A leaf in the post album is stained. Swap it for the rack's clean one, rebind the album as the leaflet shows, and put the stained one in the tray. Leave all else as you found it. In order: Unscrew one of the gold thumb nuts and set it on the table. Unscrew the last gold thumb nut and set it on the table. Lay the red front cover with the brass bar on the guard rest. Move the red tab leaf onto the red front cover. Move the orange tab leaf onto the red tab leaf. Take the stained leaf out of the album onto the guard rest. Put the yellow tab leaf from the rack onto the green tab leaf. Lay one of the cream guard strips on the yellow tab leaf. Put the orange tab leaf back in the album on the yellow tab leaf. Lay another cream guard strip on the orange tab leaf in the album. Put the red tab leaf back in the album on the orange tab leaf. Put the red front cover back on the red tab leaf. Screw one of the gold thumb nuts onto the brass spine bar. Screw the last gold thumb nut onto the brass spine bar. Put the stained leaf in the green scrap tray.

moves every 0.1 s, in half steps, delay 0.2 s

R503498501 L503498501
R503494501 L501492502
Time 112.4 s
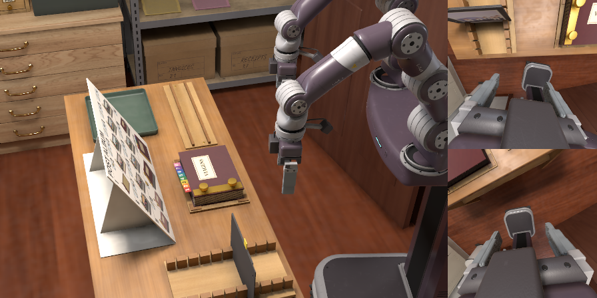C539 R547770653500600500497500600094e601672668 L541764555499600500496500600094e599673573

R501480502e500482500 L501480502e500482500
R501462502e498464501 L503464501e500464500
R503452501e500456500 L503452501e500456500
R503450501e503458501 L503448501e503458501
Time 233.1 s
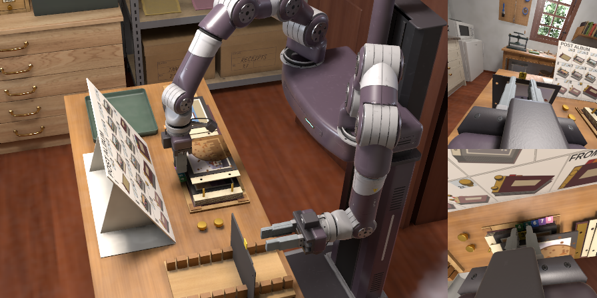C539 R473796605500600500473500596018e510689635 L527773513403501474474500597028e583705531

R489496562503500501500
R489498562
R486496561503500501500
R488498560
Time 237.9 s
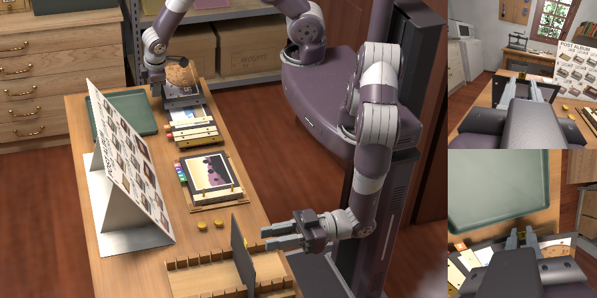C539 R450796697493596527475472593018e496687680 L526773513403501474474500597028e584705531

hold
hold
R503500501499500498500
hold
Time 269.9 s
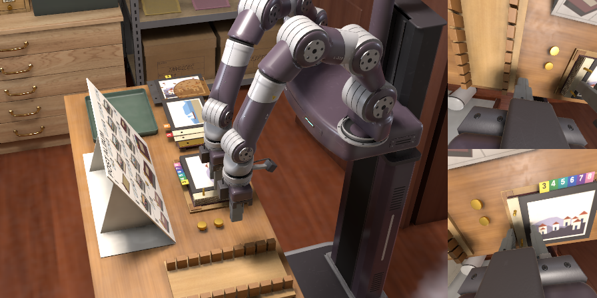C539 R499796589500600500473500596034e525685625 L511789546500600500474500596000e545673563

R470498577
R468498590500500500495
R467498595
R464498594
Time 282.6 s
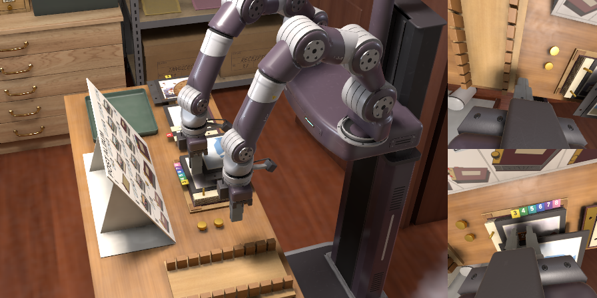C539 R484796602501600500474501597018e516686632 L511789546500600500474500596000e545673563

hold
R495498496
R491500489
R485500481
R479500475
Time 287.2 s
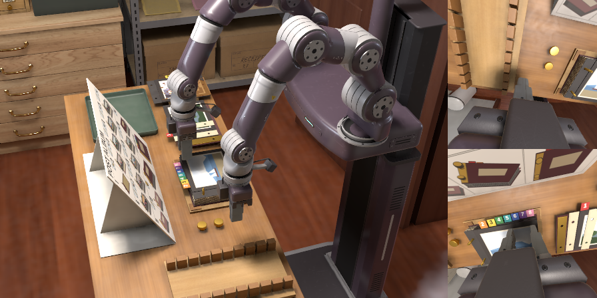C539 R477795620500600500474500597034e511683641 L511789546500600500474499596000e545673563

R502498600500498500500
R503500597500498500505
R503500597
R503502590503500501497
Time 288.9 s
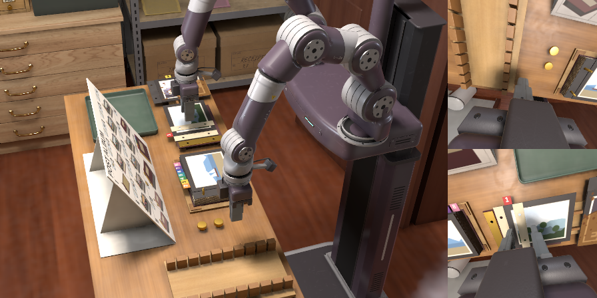C539 R477796664500600500473500596036e507677669 L511789546500600500474500596000e545673563

R515530503
R510522501
R507518500
R504516502
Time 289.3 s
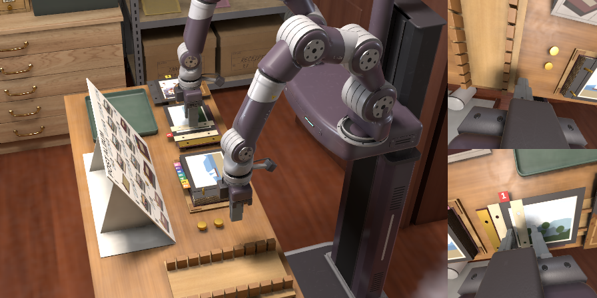C539 R480802665500600500473500596036e505681668 L511789546500600500474500596000e545673563

R501510502
R503504501
hold
hold
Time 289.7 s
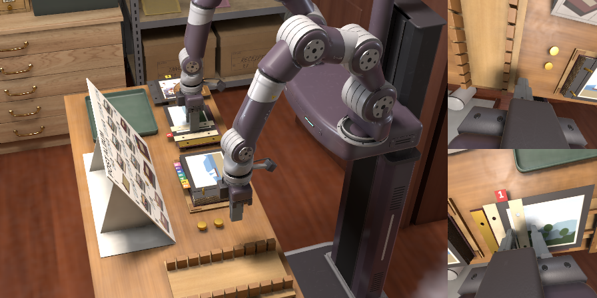C539 R480806665500600500473500596036e503684668 L511789546500600500474500596000e545673563

R500498500500502500492
hold
R500498500500500500492
R503498501
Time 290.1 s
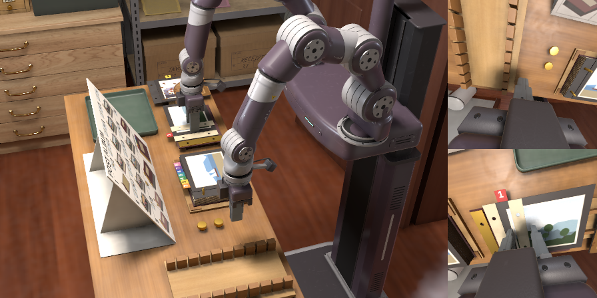C539 R480806665500600500474500596028e503684668 L511789546500600500474500596000e545673563

R503498501500500500492
hold
hold
R501490502
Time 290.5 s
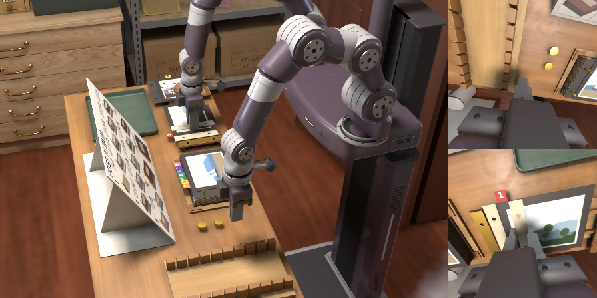C539 R480806665500600500474500596023e503684668 L511789546500600500474500596000e545673563

R501480502
R503476501
R502478499
R502486499
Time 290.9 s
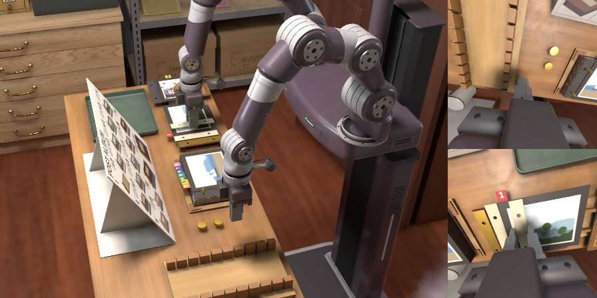C539 R480804665500600500474500596023e504682668 L511789546500600500474500596000e545673563

hold
hold
R504492491
R508484477
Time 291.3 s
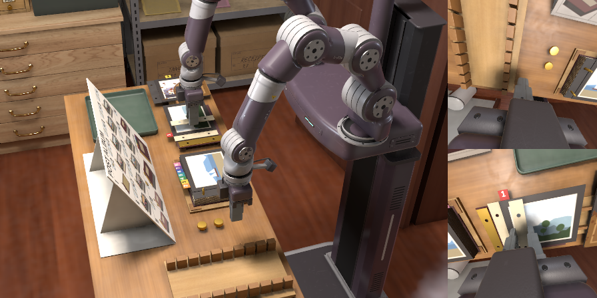C539 R480801665500600500474500596023e506680669 L511789546500600500474500596000e545673563

R512478461499500498500
R515476445500498496500
R519478429
R521482416
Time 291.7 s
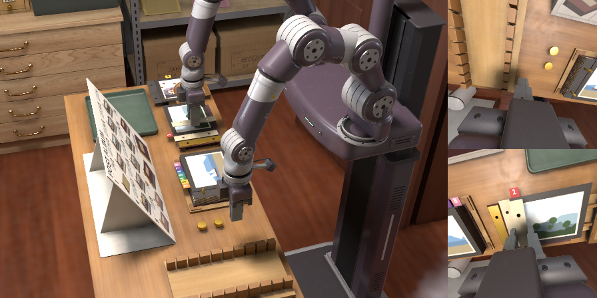C539 R482798658501600500474500596023e508677665 L511789546500600500474500596000e545673563

R523490411
R524496408
R522498409
R522498409
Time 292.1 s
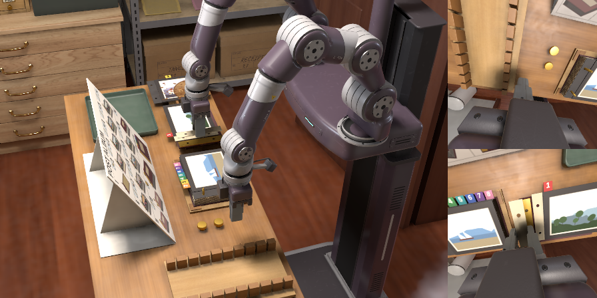C539 R487795640502600501473499596023e513676654 L511789546500600500474500596000e545673563

R525500410
R525500410
R523500411
R523500411
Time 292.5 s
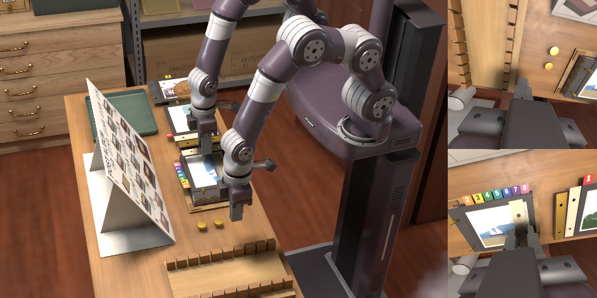C539 R491795622502600501473499596023e517678642 L511789546500600500474500596000e545673563

R521498419
R519498432
R512500449
R510500469
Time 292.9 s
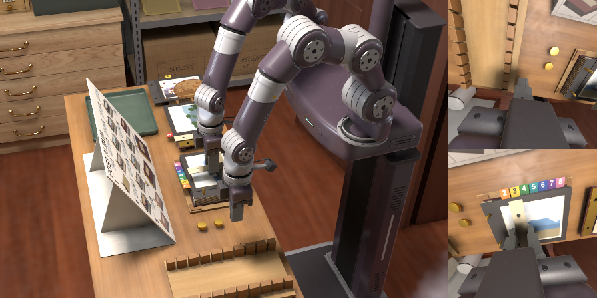C539 R496795601502600501473500596023e521681632 L511789545500600500474500596000e545673563

R504498486
hold
hold
hold
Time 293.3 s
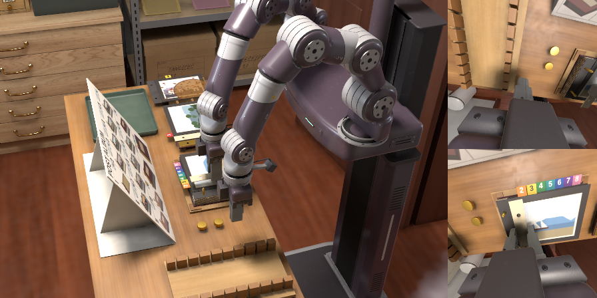C539 R497795594502600500473500596023e523684628 L511789545500600500474500596000e545673563

hold
R504500495
R506500487
R507500480
R509502476
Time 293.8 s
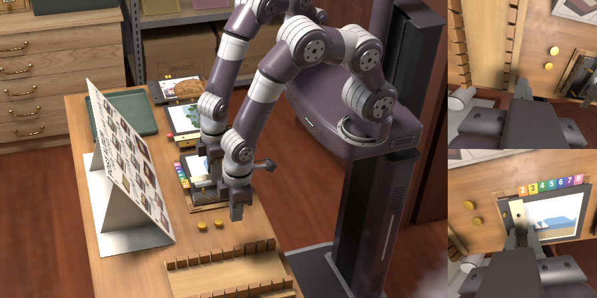C539 R498795593502600500473500596023e523684627 L511789546500600500474500596000e545673563

R509502476
R507500480
R505502488
R503504494
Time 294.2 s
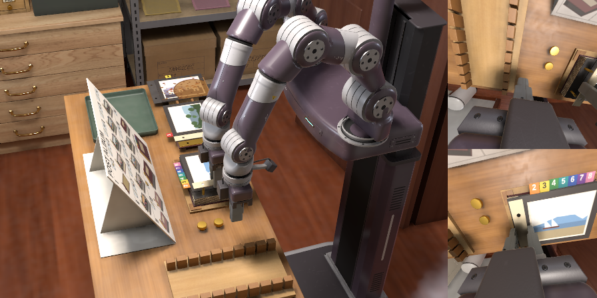C539 R499796588502600501473500596023e524686624 L511789545500600500474500596000e545673563

R502504499
R501506502
R501506502
R502506503
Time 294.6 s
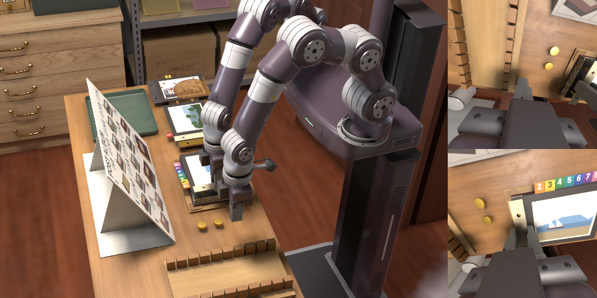C539 R500797586502600500473500596023e525687623 L511789546500600500474500596000e545673563

R502504503500500500500
hold
R501500502
hold
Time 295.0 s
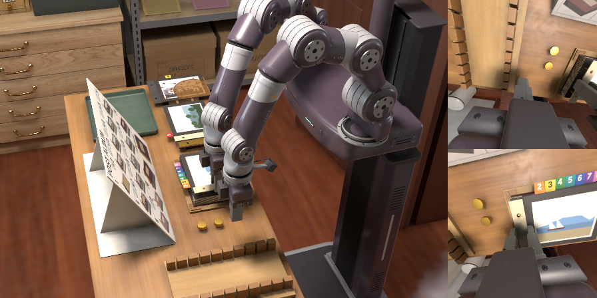C539 R500798586502600500473500596023e525688623 L511789546500600500474500596000e545673563

hold
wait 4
R501502502
R502506503
R502510503
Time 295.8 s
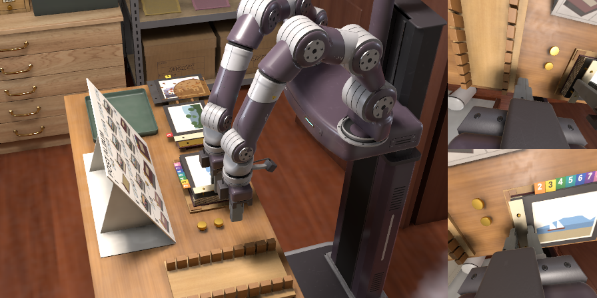C539 R500798586502600500473500596023e525688623 L511789546500600500474500596000e545673563

R501512502
R501512502
R501508502
R501504502
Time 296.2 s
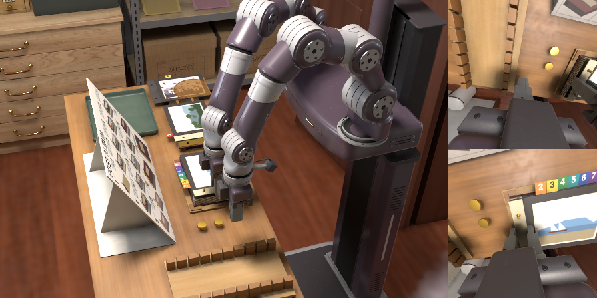C539 R500801586502600501473500596023e524690622 L511789545500600500474500596000e545673563

hold
hold
hold
R501498502500500500515
R501498502500500500511
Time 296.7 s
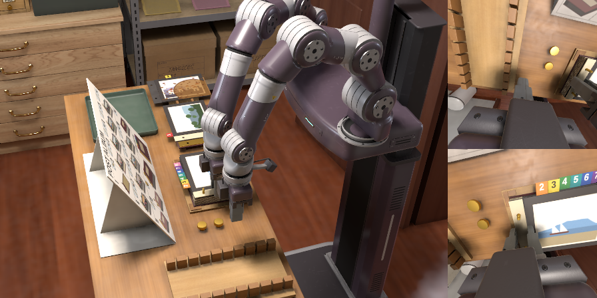C539 R500802586502600500473500596023e524691622 L511789546500600500474500596000e545673563

hold
hold
R502492503
R502482503
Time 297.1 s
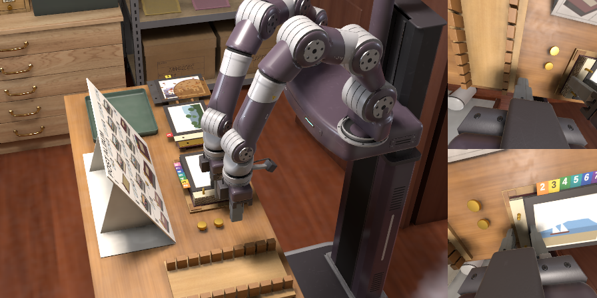C539 R500802586502600501473500596034e524691622 L511789545500600500474500596000e545673563

R500476504
R498474508
R494476517
R492478526
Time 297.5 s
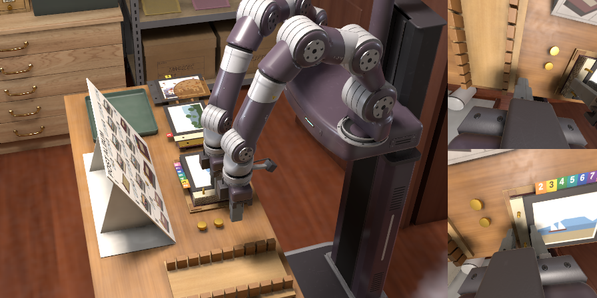C539 R500799586502600500473500596034e524689623 L511789546500600500474500596000e545673563

R487482537
R483492551
R475498565501500502503
R468498581
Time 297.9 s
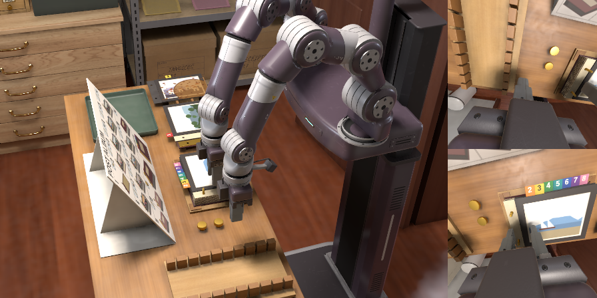C539 R497794592502600500473500596034e524684627 L511789545500600500474499596000e545673563

R465498592501500502494
R465498596
R462498595
R462498595501500502500
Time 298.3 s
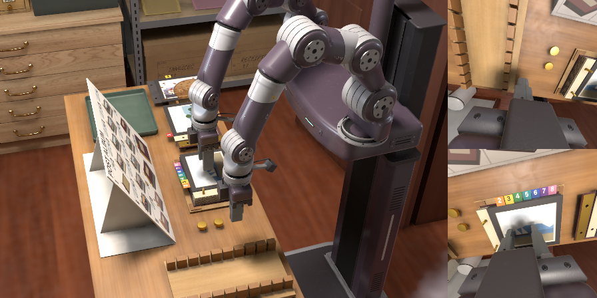C539 R490794608501600500473500596033e519681636 L511789546500600500474499596000e545673563

R462498595
R463498597
R462500595501500502497
R462504595501502502507
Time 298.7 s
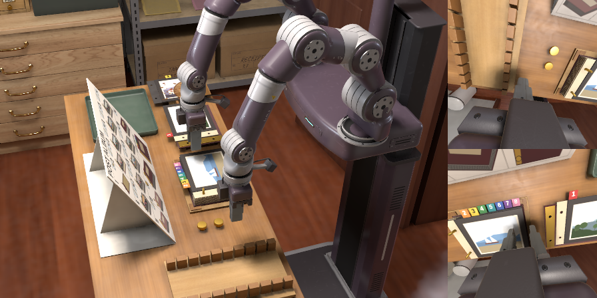C539 R482794629501600500473501596031e513678648 L511789546500600500474500596000e545673563

R466506586501502502515
R471510574
R479510556503500501492
R485510538
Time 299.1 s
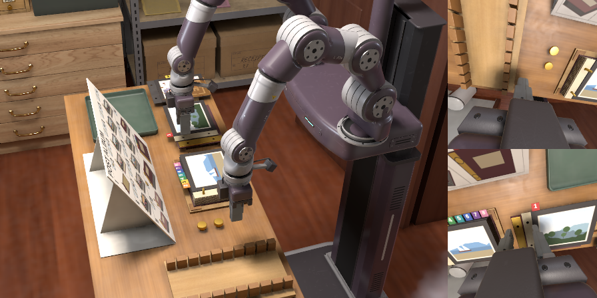C539 R474795647500600499474501597042e507678660 L511789546500600500474500596000e545673563

R492506523501500502492
hold
R501498502
hold
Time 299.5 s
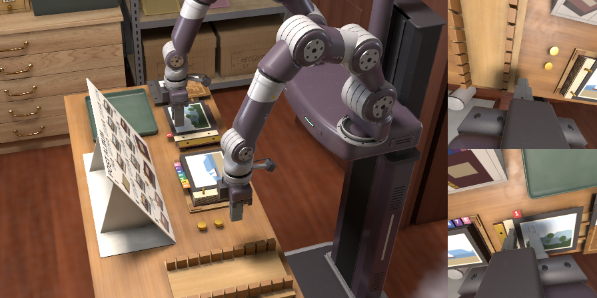C539 R470798659500600500474500597028e504680666 L511789546500600500474500596000e545673563

hold
hold
hold
hold
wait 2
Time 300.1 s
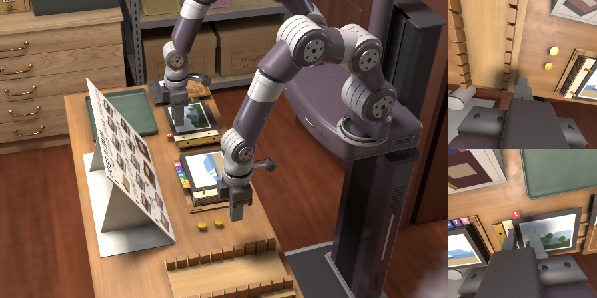C539 R470798659500600500474500597028e504680666 L511789546500600500474500596000e545673563

R502500499
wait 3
R494504497
R486512492
R476522486
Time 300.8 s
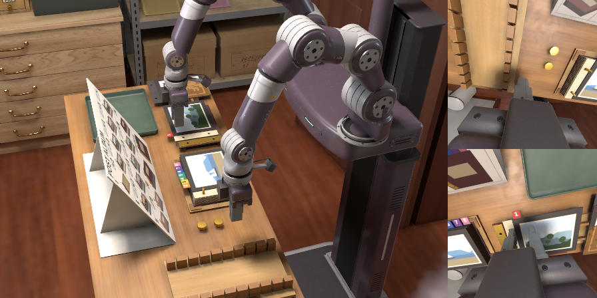C539 R470798658500600500474500597028e504681665 L511789546500600500474500596000e545673563

R468528481
R475526484
R485522490
R493520495
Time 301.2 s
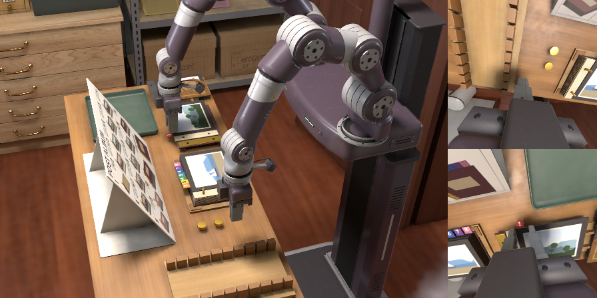C539 R464802655500600500474500597028e500687663 L511789546500600500474500596000e545673563

R500518500
hold
R503502501
hold
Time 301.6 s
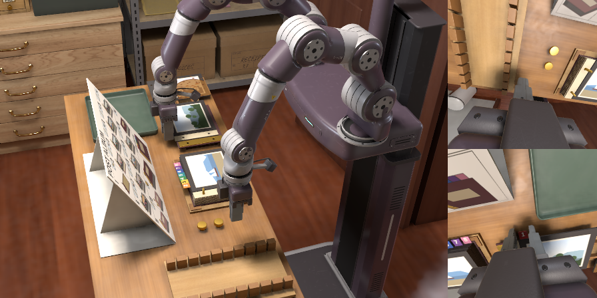C539 R462808654500600500474500597028e497691662 L511789546500600500474500596000e545673563

hold
R501498502500500500497
R501498502500500500509
hold
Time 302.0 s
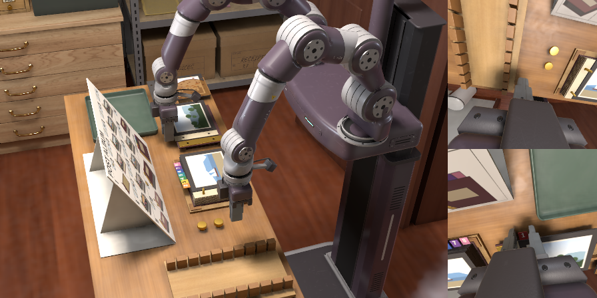C539 R462808654500600500474500597028e497692662 L511789546500600500474500596000e545673563

R502498499500500500497
hold
R503498501500500500497
hold
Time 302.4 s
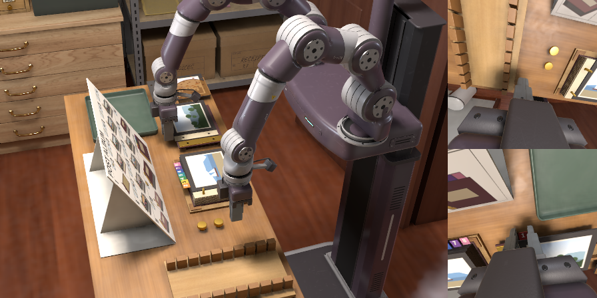C539 R462808654500600500474500597023e497692662 L511789546500600500474500596000e545673563

R501498502500500500497
hold
hold
R503498501500500500496
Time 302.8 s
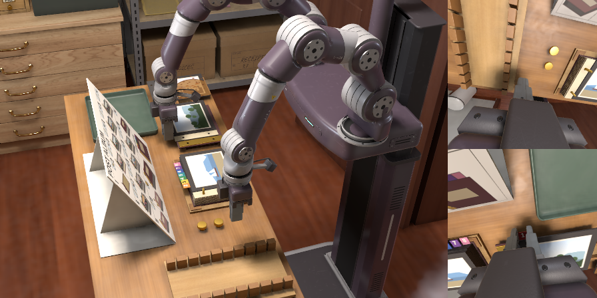C539 R462808654500600500474500597019e497692662 L511789546500600500474500596000e545673563

R503498501500500500509
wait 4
R502498499500500500490
hold
R501498502
hold
R501492502
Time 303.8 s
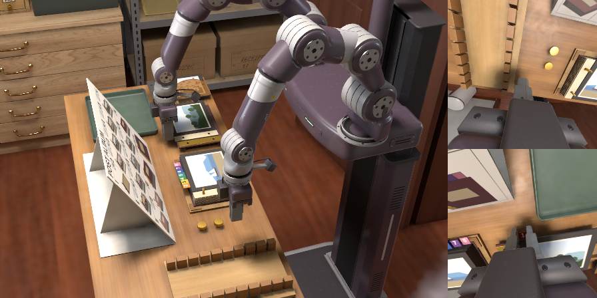C539 R462808654500600500474500597018e497692662 L511789546500600500474500596000e545673563

R503486501
R503482501
R502480499
R500480500
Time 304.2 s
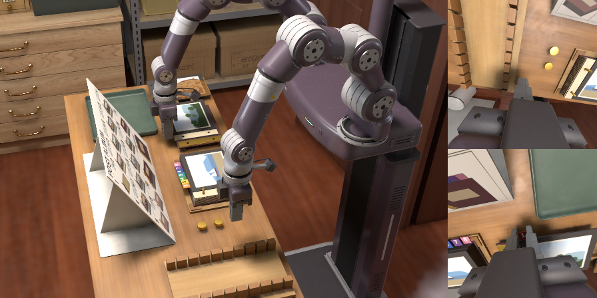C539 R462807654500600500474500597018e498691662 L511789546500600500474500596000e545673563

R501486502
R503492501
R503496501
hold
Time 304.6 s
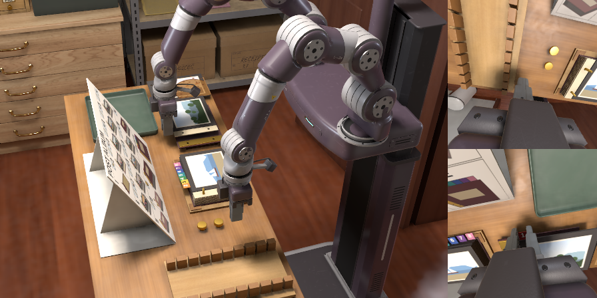C539 R462803654500600500474500597018e499688663 L511789546500600500474500596000e545673563

hold
R504494495
R506490487
R511486480
R514482471
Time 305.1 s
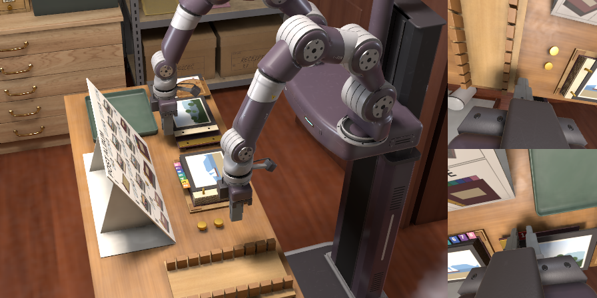C539 R462802653500600500474500597018e499688662 L511789546500600500474500596000e545673563

R519480464
R522480458
R522482453
R521484449499500498500
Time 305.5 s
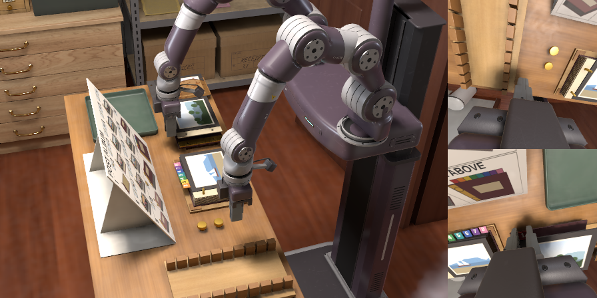C539 R465799646500600500474500597018e502685659 L511789546500600500474500596000e545673563

R524490449
R524494449
R523496448
R523498448
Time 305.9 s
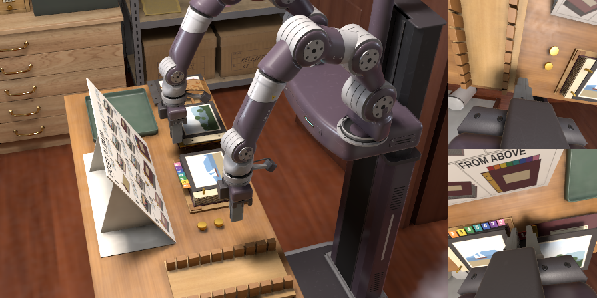C539 R470796634500600500474500597018e506683652 L511789546500600500474500596000e545673563

R524498449
R524498449
R523498448
R523498448
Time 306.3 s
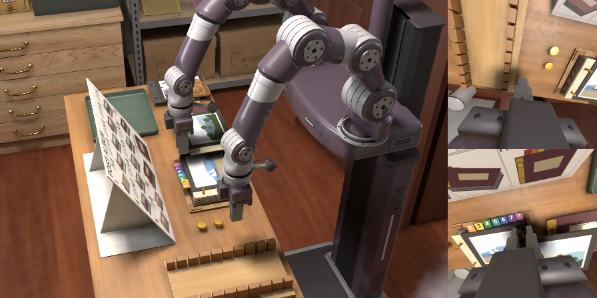C539 R475796623500600500474500597018e509683645 L511789546500600500474500596000e545673563

R523498448
R524500449
R523500452
R522498453
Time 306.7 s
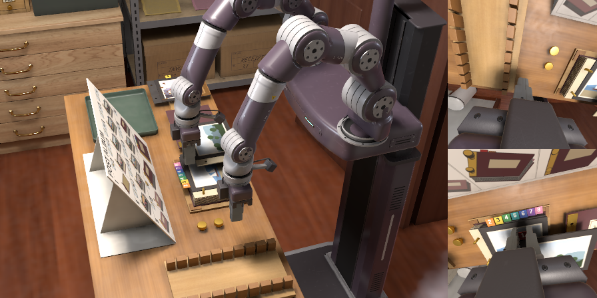C539 R480796610501600500474500597018e513684638 L511789546500600500474500596000e545673563

R518498460
R515496466
R512498477
R510498485
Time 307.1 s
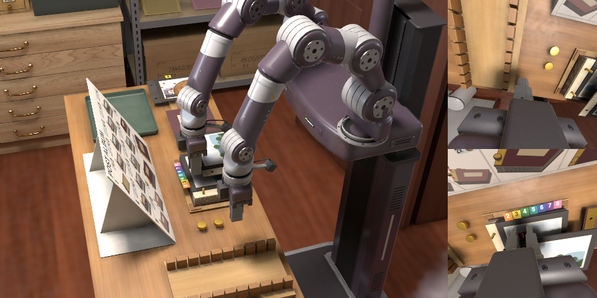C539 R484796600501600500474500597018e516686632 L511789546500600500474500596000e545673563

R506498494
hold
R501498502
hold
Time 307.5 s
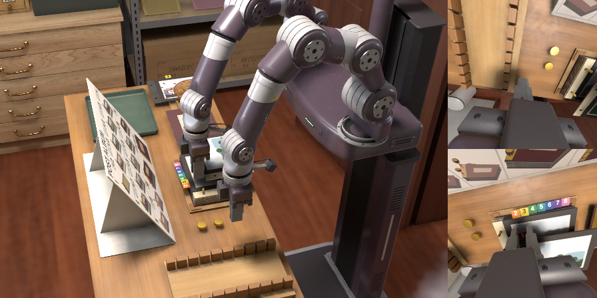C539 R486796597501600499474501597018e517687630 L511789546500600500474500596000e545673563

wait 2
R502498503
hold
R500498504502500499500
hold
R501498502
hold
R499498498
